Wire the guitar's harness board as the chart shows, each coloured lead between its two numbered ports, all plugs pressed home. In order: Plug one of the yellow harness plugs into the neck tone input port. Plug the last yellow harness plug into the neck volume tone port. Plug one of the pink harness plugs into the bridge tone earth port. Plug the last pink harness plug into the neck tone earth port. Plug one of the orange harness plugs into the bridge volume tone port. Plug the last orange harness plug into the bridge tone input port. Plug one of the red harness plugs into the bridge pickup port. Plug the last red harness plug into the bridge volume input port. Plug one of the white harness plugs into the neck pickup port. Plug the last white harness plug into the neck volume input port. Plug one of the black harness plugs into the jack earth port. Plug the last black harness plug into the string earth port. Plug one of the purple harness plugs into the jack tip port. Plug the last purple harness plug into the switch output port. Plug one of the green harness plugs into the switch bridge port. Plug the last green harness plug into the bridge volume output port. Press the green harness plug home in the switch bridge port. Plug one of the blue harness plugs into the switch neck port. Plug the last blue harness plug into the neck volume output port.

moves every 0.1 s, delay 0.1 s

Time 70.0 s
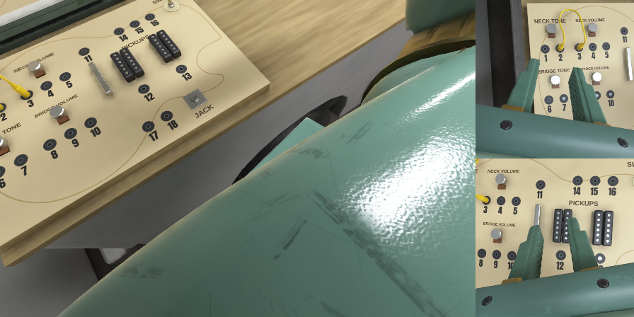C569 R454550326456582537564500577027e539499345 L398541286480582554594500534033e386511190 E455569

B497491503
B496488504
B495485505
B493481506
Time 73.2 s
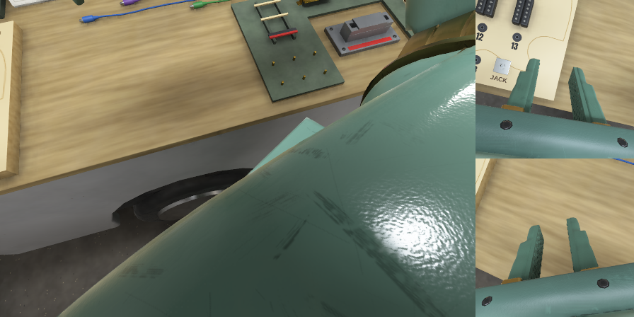C569 R454550326456582537564500577027e539499345 L398541286480582554594500534033e386511190 E455569

B484453515
B484456514
B485459514
B486461513
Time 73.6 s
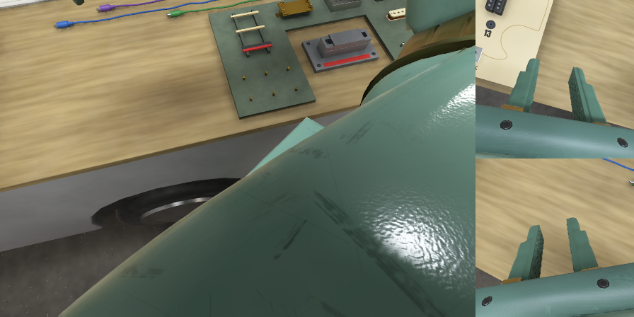C569 R454550326456582537564500577027e539499345 L398541286480582554594500534033e386511189 E455569

B487463512
B488466511
B489469510
B490473509
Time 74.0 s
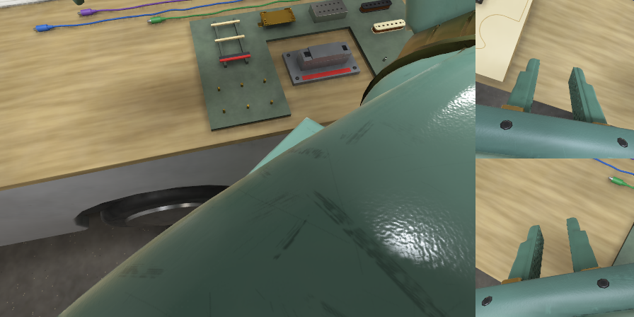C569 R454550326456582537564500577027e539499345 L398541286480582554594500534033e386511189 E455569

B491476508
B492479507
B493482506
B495485505
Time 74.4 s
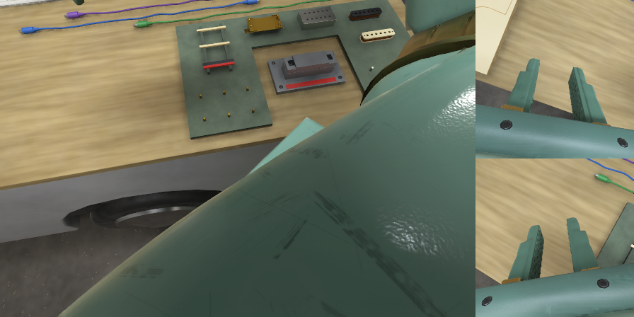C569 R454550326456582537564500577027e539499345 L398541286480582554594500534033e386511189 E455569

B496489504
B497493502
hold
hold
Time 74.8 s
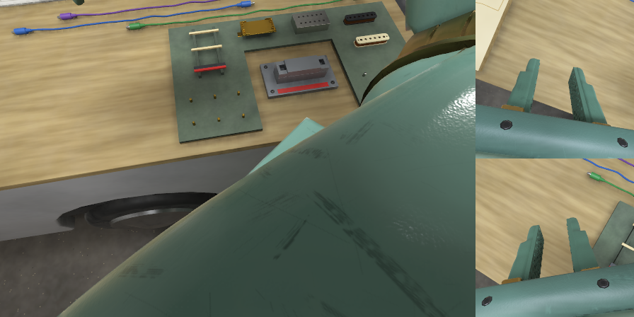C569 R454550326456582537564500577027e539499345 L398541286480582554594500534033e386511189 E455569

hold
E501497
E510478
E524448
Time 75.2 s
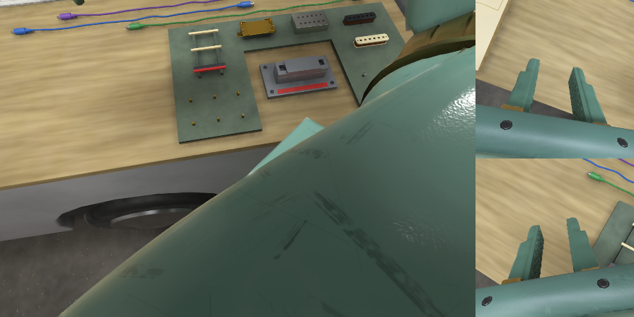C569 R454550326456582537564500577027e539499345 L398541286480582554594500534033e386511190 E455569

E538417
E547398
E546398
E537419
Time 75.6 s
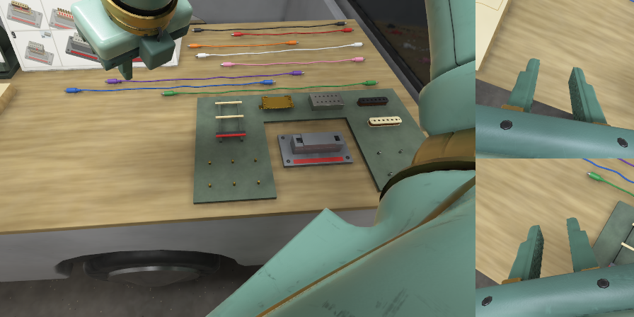C552 R467556327461582543574500568027e553504335 L406546295487582556598500522033e381516201 E463552

hold
hold
hold
hold
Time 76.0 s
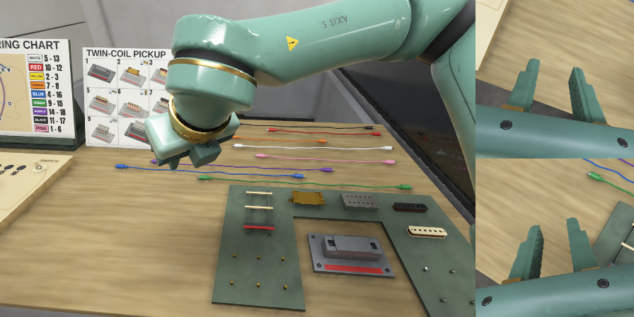C536 R479561328467582547582500558027e566510325 L414552304494582557600500509033e379522213 E470536

hold
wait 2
R500500500499501501500
R500501501497502501500
R501503503494504502500
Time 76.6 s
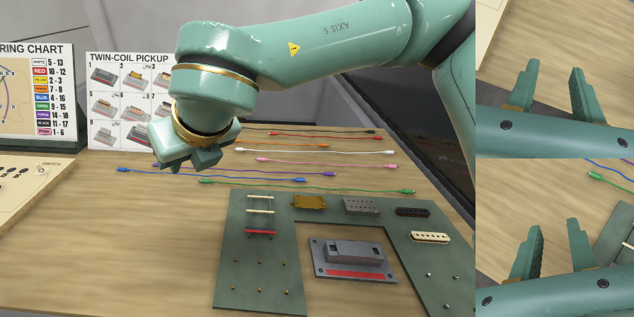C536 R479562328467582547582501557027e566510325 L415552304495582557600500509033e379522214 E470536

R501504505492506503500
R501506506490508503500
R501506507488509504500
R501507508487510505500
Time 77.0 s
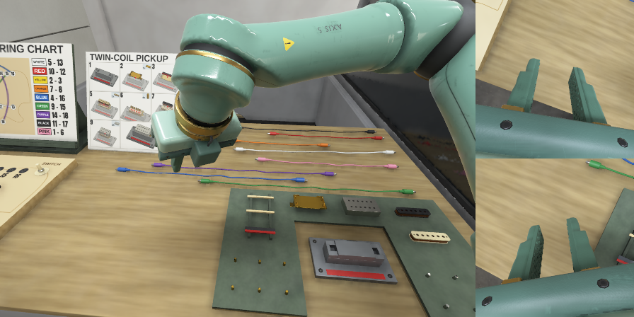C536 R480564330467586539587512547027e568514326 L415552304495582557600500509033e379522214 E470536

R501507509486511505500
R501507509486511505500
R501507509486511505500
R501507510486511505500
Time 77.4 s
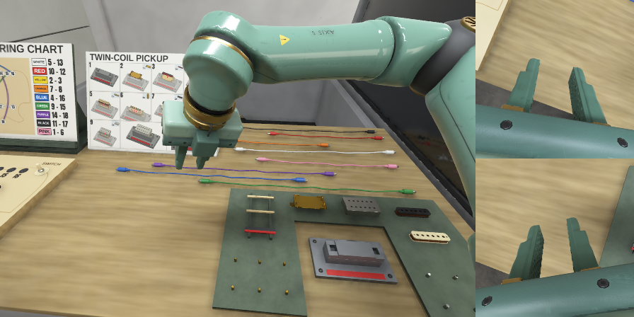C536 R480567334466590526592526529027e570520328 L415552304495582557600500509033e379522214 E470536

R502507510486511505500
R502506510487511506500
R503506511487511506500
R504506512487512505500
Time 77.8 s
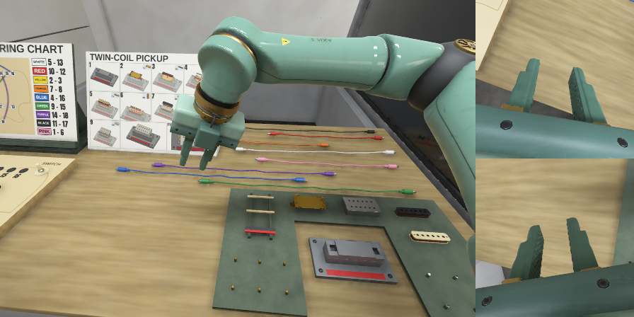C536 R481570339462592513592538506027e573526329 L415552304495582557600500509033e379522214 E470536

R504506512487512505500
R504506512487512505500
R505506512487512505500
R506506513488512505500
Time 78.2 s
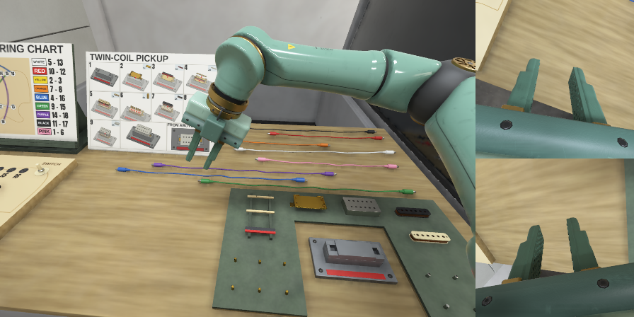C536 R482573344457590502588543482027e576531329 L415552304495582557600500509033e379522214 E470536

R506506514488512505500
R507506514488512505500
R507506515488513506500
R508506515488513506500
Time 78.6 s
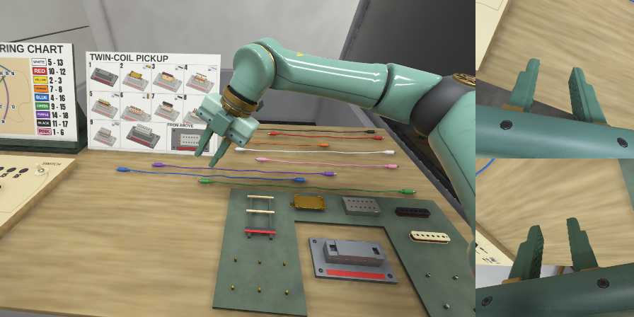C536 R485576351449586494579544458027e580537329 L415552304495582557600500509033e379522213 E470536

R509506516488513505500
R510506517488513505500
R512506518489513505500
R513506518489513505500
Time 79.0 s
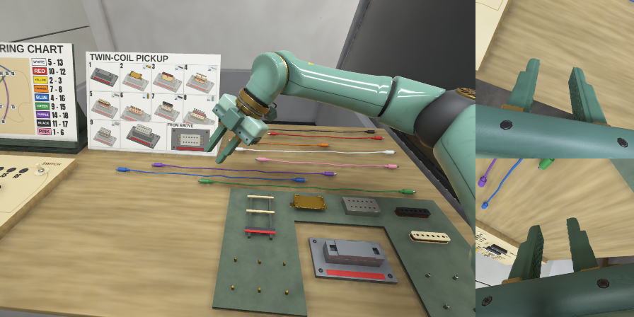C536 R489579358441580490565540436027e584541328 L415552304495582557600500509033e379522214 E470536

R513506518489514505500
R514507519489514505500
R515507519489514506500
R517507520490514506500
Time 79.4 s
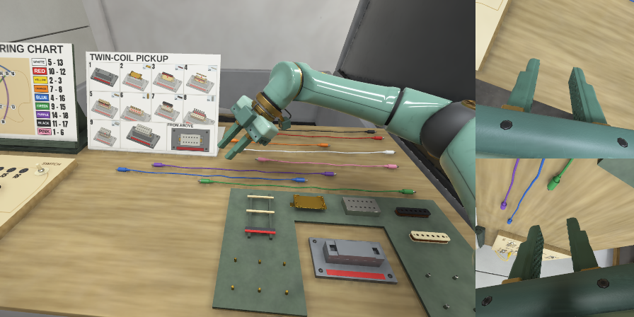C536 R495582366433574490548532418027e587545327 L415552304495582557600500509033e379522214 E470536

R518507521490514505500
R519507521490514505500
R521508521490515505500
R523508520491515505500
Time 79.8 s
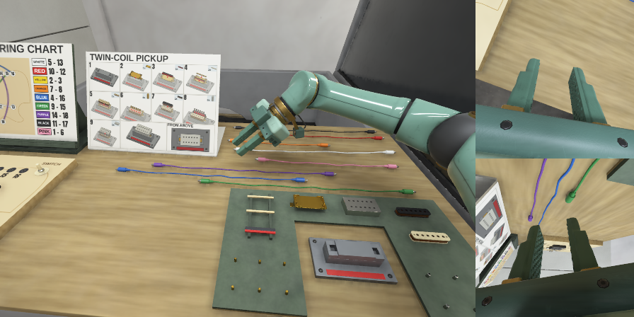C536 R503585376426567494527521406027e591549325 L415552304495582557600500509033e379522214 E470536

R524507520491515505500
R524507520491515505500
R524507519492514504500
R521507516494512504500
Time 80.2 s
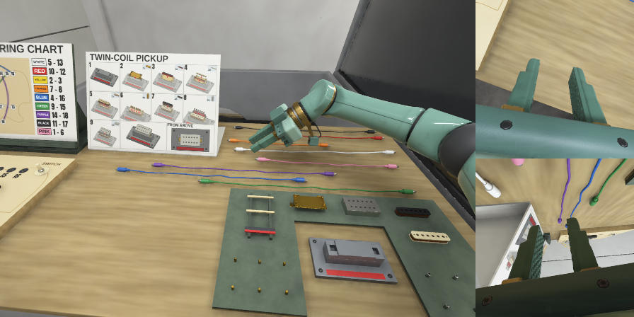C536 R513589385420561502503508400027e595552322 L415552304495582557600500509033e379522214 E470536

R517505513495510503500
R513504509496507502500
R508502506498504501500
R504501502499502501500
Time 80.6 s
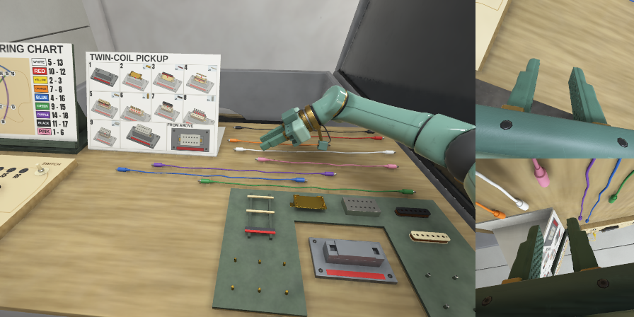C536 R520591390419558508490501400027e597553321 L415552304495582557600500509033e379522214 E470536

hold
hold
hold
R500501500
R500503500
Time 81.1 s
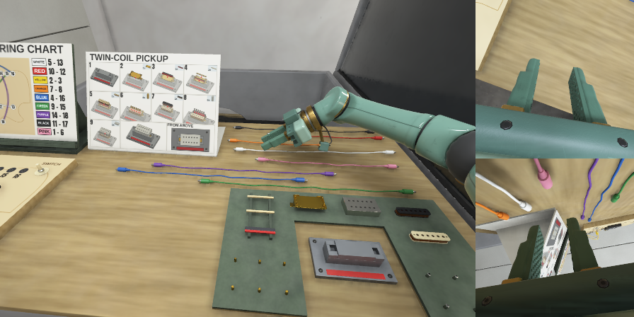C536 R521591390418557509489500401027e598554320 L415552304495582557600500509033e379522214 E470536

R500506500
R500508499500500500503e498499501
R499511499
R500513500500499500500
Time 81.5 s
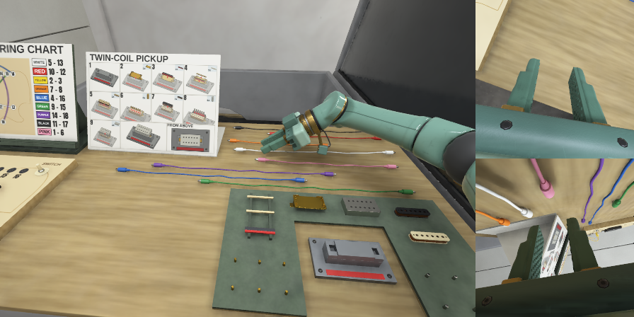C536 R520595390418557509489500401030e597555321 L415552304495582557600500509033e378523214 E470536

R500515499500499499495
R500514500
R500512499
R500510499
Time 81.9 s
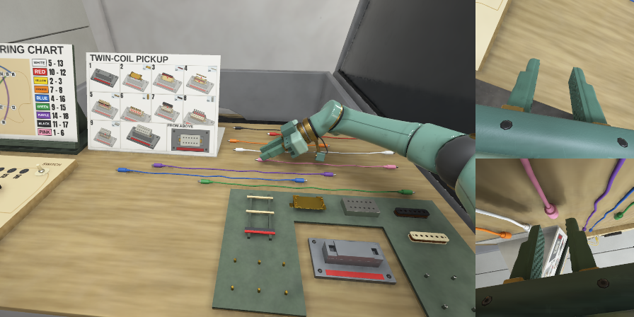C536 R520601390419558508490500400025e595557321 L415553304495582557600500509033e378522214 E470536

R500507500
R500504500
R500502499
hold
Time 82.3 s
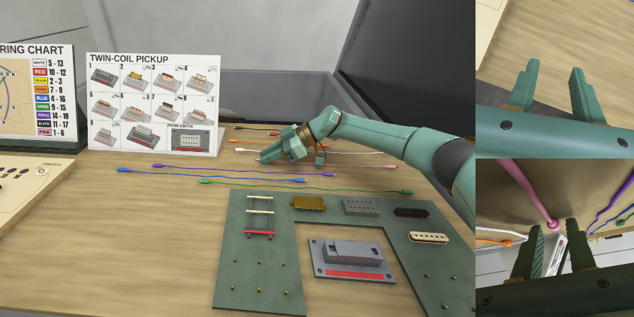C536 R520604390419558508490500400025e595558321 L415552304495582557600500509033e378522214 E470536

hold
hold
R501499500500500500475
hold
hold
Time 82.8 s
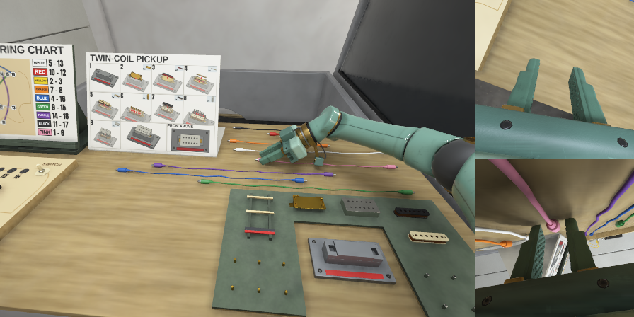C536 R520604390419558508490500400011e595558321 L415552304495582557600500509033e378522214 E470536

hold
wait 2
R500497499
R500494499
R501491499500499500500
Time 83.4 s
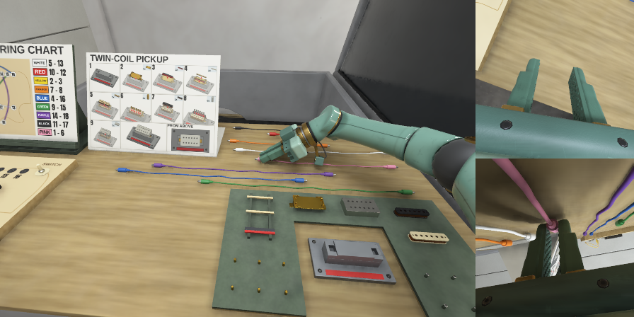C536 R520604390419558508490500400010e595558321 L415552304495582557600500509033e378522214 E470536

R502488499500499499500
R503486499500498498500
R504485498501497497500
R505482498501497495500
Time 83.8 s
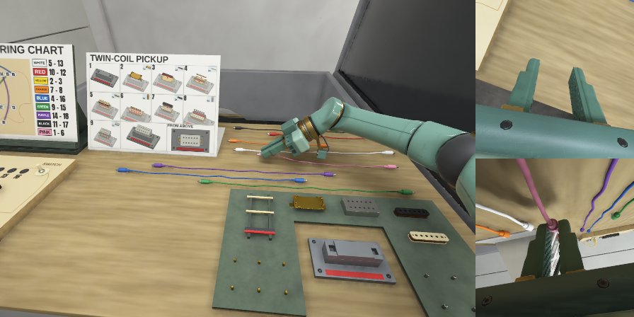C536 R521599390420559506493500400010e595556321 L415552304495582557600500509033e378522214 E470536

R506480498501496494500
R507477498501495493500
R508476497501494492500
R510474497501493491500
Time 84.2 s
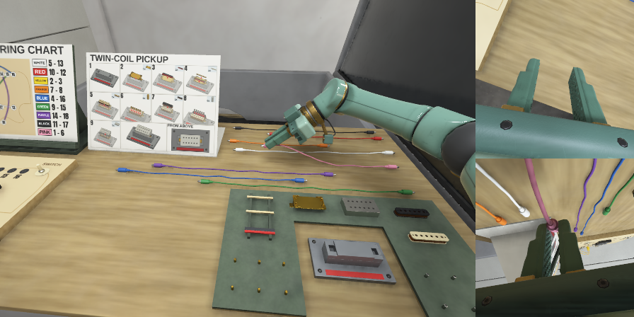C536 R524590389425567503499503400010e596551322 L415552304495582557600500509033e378522214 E470536

R511472496502492490500
R512472496502491488500
R514472496502490487500
R515472496502490486500
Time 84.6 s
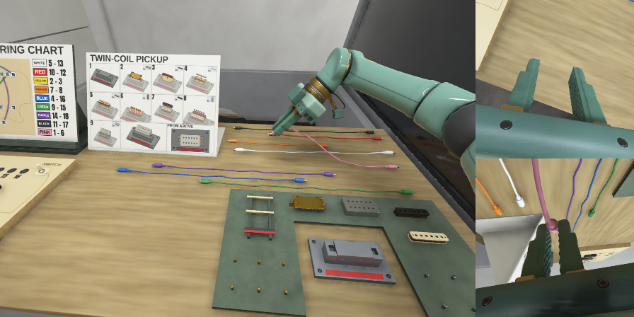C536 R529578388437578496512505401010e593544324 L415552305495582557600500509033e378522214 E470536

R515473495503489485500
R515474494503489485500
R515475495504489486500
R515475496505488487500
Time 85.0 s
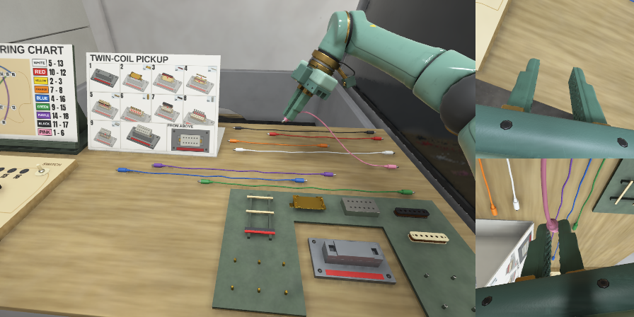C536 R536567386455589492528505404010e589534325 L415552305495582557600500509033e378522214 E470536

R515475495505488487500
R514475495506489487500
R513476496507489488500
R511477496507488489500
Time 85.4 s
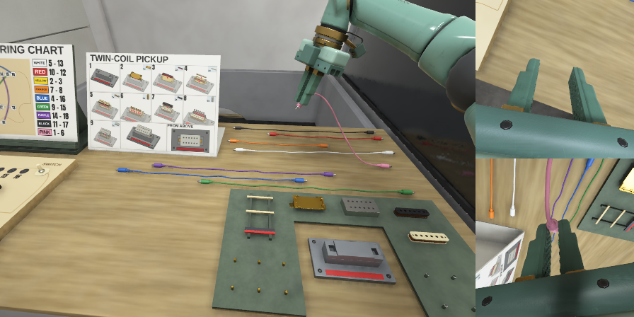C536 R542556384474596494544506411010e585525325 L415552305495582557600500509033e378522214 E470536

R511478496508488489500
R510479496509488490500
R510479495509487491500
R509479495509487491500
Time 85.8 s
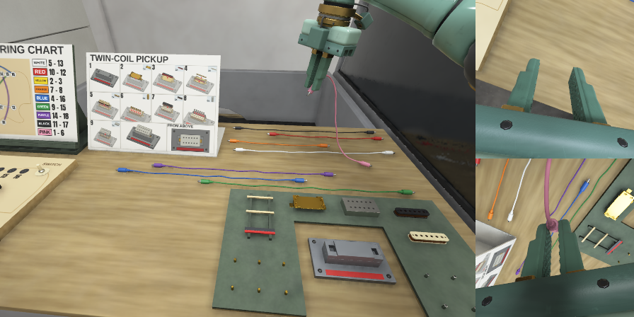C536 R546547383489599503561509421010e586517322 L415552305495582557600500509033e379522214 E470536

R508479496510488491500
R508479496510488492500
R508478496510487492500
R508478497510487492500
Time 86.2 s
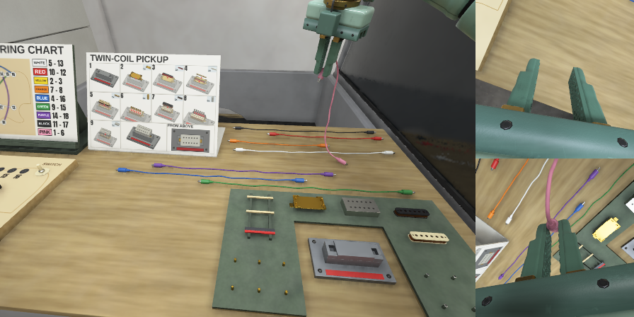C536 R550538381500599517576511436010e589512318 L415552304495582557600500509033e379522214 E470536

R508479497510487492500
R508480496510488493500
R508480496510488493500
R505480495510488493500
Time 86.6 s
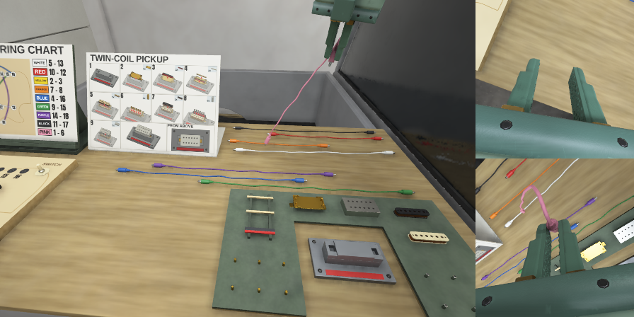C536 R553529380506594532588510453010e593509314 L415552304495582557600500509033e379522214 E470536

R501480495510488493500
R497481493510488494500
R493483491509488495500
R489485490509488496500
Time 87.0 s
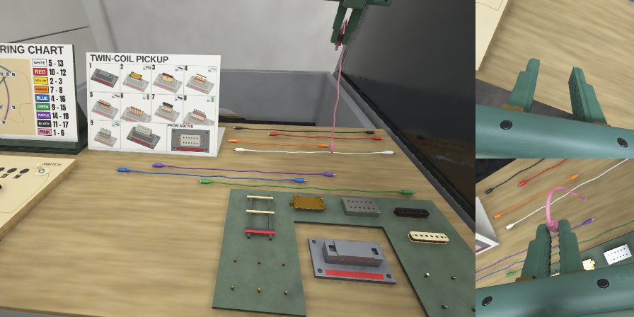C536 R553521377508588547596507471010e597507310 L415552304495582557600500509033e379522214 E470536

R486487489508488497500
R481488487508488497500
R477488486508488498500
R473490484507488499500
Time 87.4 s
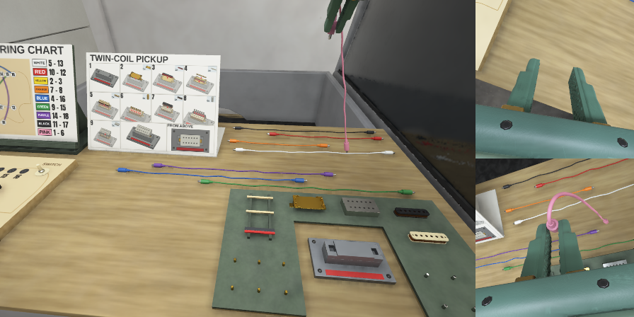C536 R546516373503581559599504490010e599507308 L415552304495582557600500509033e378522214 E470536

R469492482507488500500
R465494480507488501500
R462495479506487502500
R460496479506487502500
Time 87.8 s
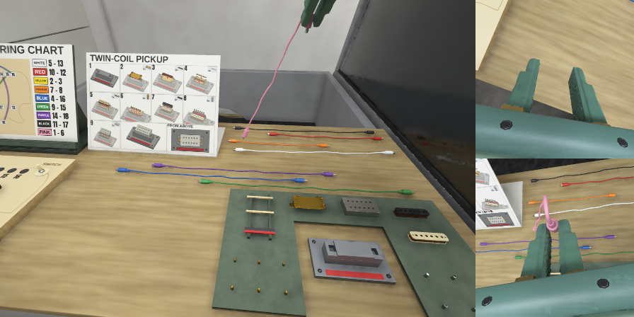C536 R532513365491574567600504508010e598506308 L415552304495582557600500509033e378522214 E470536

R459496479506488502500
R459496478506488502500
R459496477506488502500
R459496478506488502500
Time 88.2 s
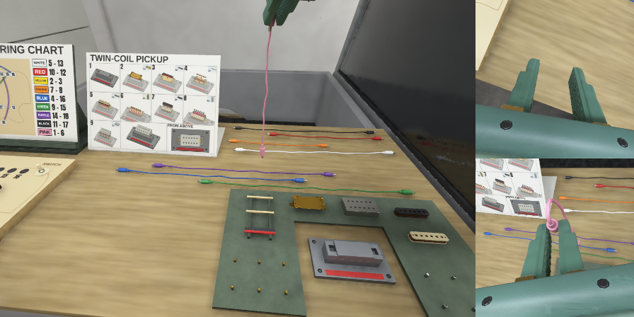C536 R514511356478567571596505526010e593504311 L415552304495582557600500509033e379522214 E470536

R458496478506487502500
R458496478505487502500
R460496479505488502500
R463496480505489502500
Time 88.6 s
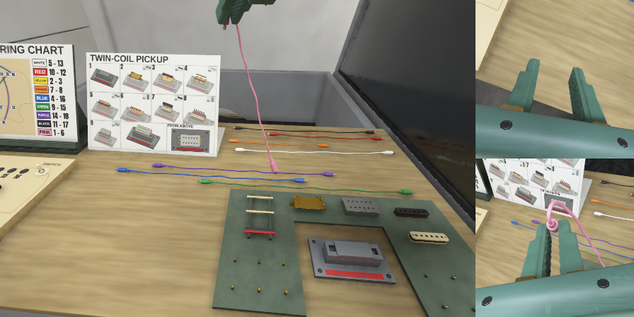C536 R496509346463561571590504544010e585501313 L415552304495582557600500509033e379522214 E470536

R466497481505490502500
R470497483505491502500
R474497485504492502500
R478497487503493501500
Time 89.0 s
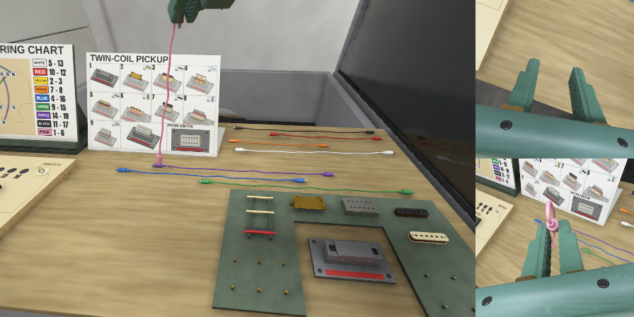C536 R482508339452554569583502556010e577499315 L415552304495582557600500509033e379522214 E470536

R481497489503494501500
R484498490503495501500
R488498492502496501500
R491499494501497501500
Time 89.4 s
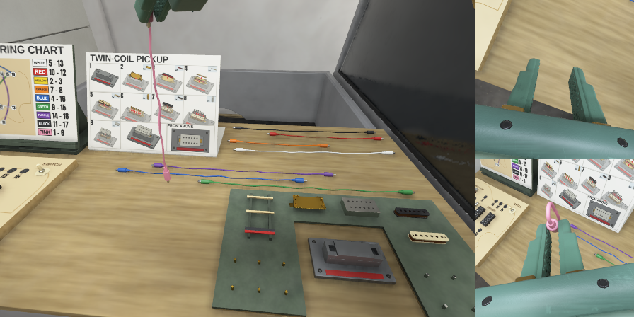C536 R474508334446551567578501563010e572497316 L415552304495582557600500509033e379522214 E470536

R494499496
R497499498501499500500
hold
hold
